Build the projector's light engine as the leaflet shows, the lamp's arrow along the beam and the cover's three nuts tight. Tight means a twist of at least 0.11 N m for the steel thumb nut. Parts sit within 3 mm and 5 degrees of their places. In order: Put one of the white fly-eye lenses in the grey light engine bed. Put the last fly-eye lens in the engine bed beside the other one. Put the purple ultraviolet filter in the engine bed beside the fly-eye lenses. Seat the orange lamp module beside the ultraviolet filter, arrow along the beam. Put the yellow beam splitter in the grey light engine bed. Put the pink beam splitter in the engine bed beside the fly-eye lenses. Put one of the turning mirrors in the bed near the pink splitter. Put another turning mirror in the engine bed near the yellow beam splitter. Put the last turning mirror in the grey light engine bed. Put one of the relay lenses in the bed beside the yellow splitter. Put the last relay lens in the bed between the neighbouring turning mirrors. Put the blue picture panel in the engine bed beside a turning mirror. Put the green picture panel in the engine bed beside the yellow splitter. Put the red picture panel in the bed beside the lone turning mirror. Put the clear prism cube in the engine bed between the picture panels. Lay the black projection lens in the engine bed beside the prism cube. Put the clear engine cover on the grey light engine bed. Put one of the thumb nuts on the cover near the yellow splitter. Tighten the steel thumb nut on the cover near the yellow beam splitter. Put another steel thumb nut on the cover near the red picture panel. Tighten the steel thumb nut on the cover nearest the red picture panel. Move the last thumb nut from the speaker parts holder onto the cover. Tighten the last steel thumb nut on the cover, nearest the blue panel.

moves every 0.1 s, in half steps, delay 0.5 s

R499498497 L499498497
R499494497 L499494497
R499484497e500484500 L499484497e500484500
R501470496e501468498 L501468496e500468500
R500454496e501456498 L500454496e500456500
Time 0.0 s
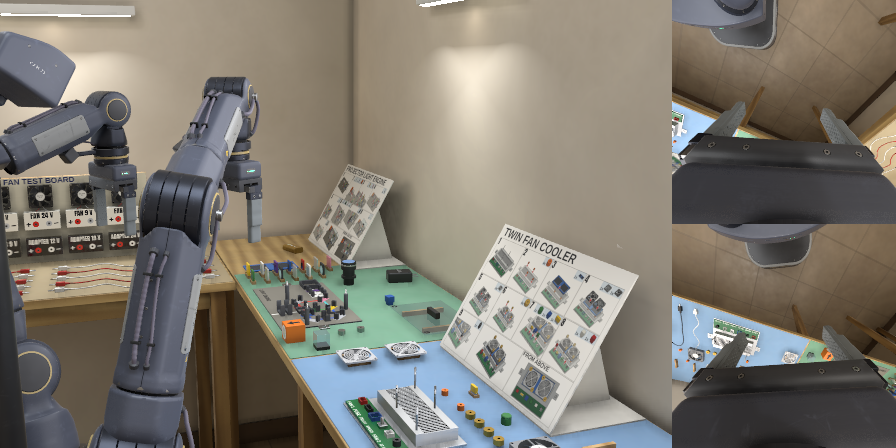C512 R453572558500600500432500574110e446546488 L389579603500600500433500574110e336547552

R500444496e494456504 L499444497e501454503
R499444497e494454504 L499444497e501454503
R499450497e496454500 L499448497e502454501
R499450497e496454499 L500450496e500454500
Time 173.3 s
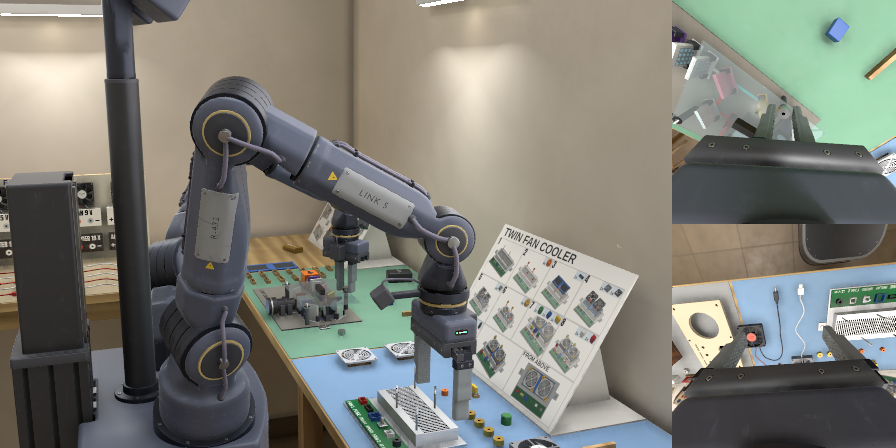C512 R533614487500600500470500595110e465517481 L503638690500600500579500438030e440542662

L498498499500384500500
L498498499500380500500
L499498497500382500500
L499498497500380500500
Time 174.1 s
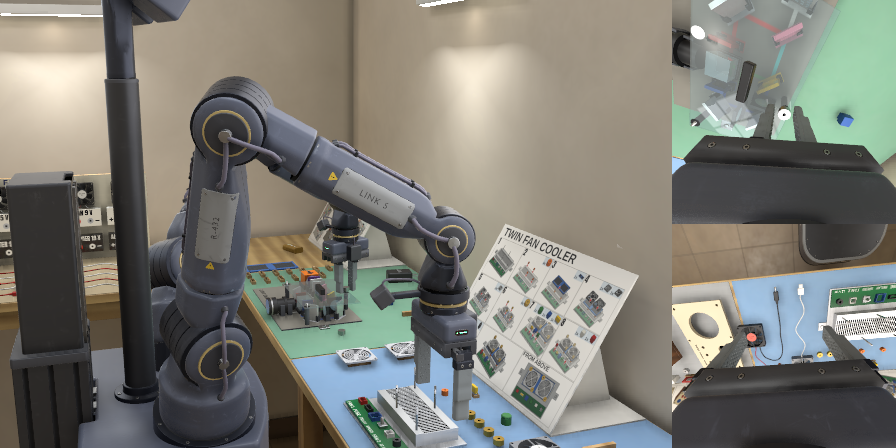C512 R533614487500600500470500595110e465517481 L503638690500600500575500566027e445539656

L498498499500382500500
L498498499500382500500
L498498499500382500500
L498498499500380500500
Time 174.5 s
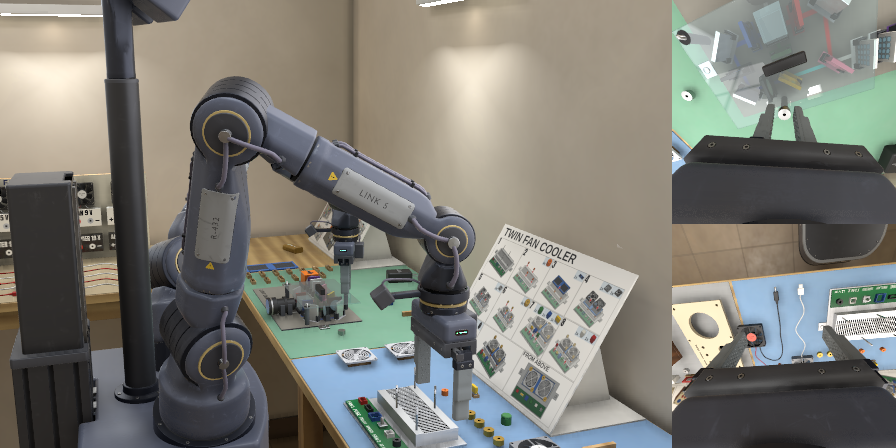C512 R533614487500600500470500595110e465517481 L503638690500600500490500599027e450537652

L501500498500382500500
L501500498500382500500
L498498499500382500500
L498498499500382500500
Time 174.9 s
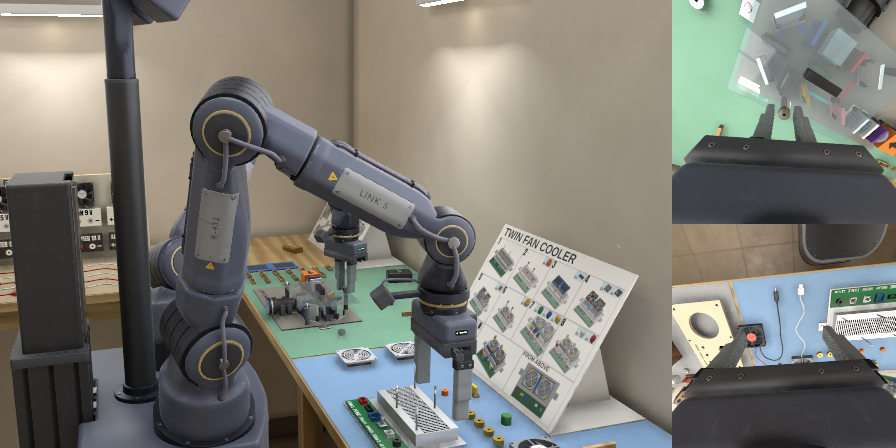C512 R533614487500600500470500595110e465517481 L503638690500600500426500567027e453536649

L498498499500382500500
L498498499500382500500
L498498499500382500500
L498500499500382500500
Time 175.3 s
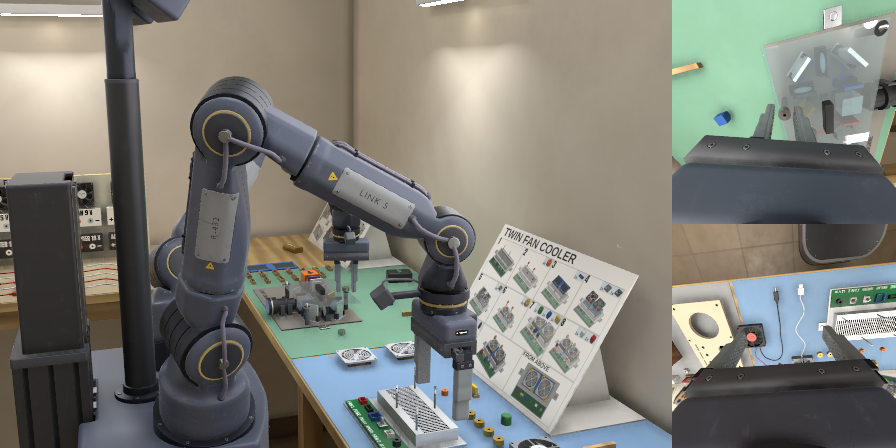C512 R533614487500600500470500595110e465517481 L504638690500600500401500489027e458535644

L498498499500380500500
L498498499500388500473
L498498499500406500500
L498500499500430500500
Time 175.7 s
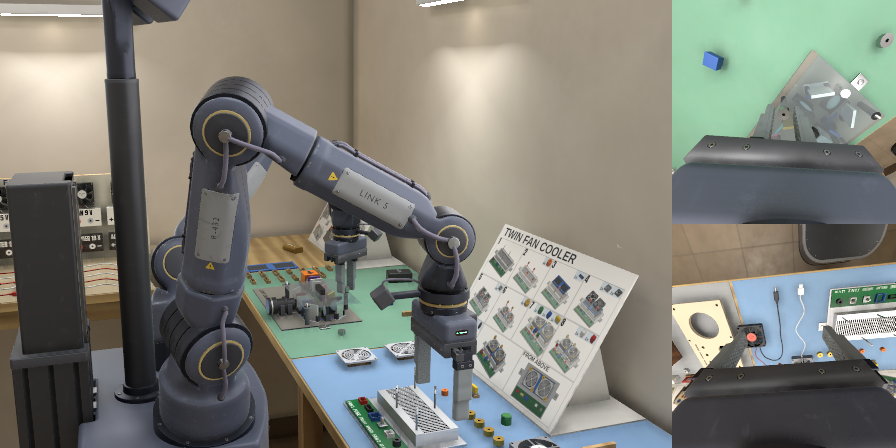C512 R533614487500600500470500595110e465517481 L503638690500600500442500419027e463535639

L498500499500462500500
hold
hold
hold
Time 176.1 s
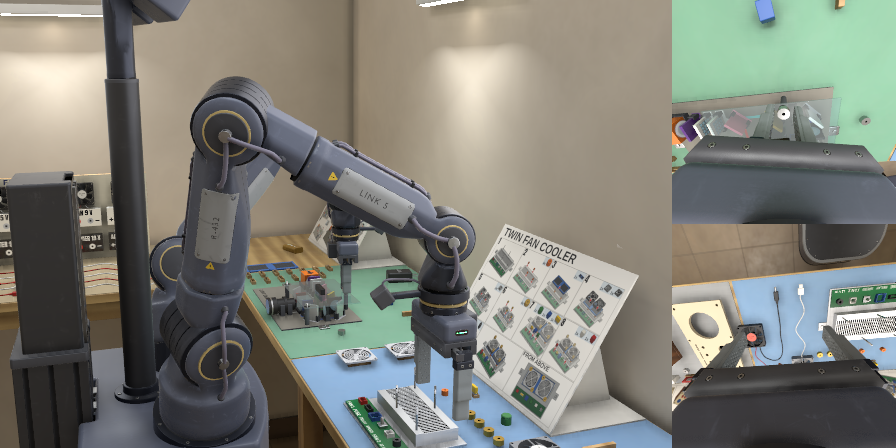C512 R533614487500600500470500595110e465517481 L503638690500600499527499404027e470537633

hold
hold
L499500497500524500500
L499500497500552500500
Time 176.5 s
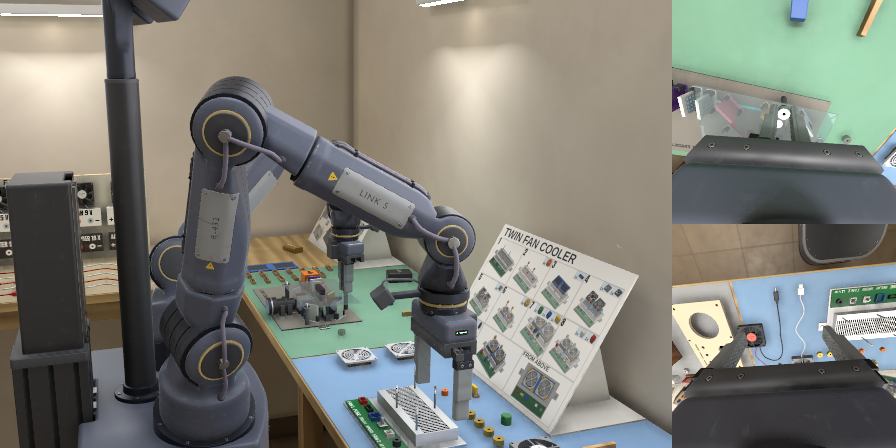C512 R533614487500600500470500595110e465517481 L503638690500600499543499410016e471538632

L499500497500586500500
L499500497500610500500
L499500497501624498500
L499500497499626497500
L499500497498626499500
L499500497500626500500
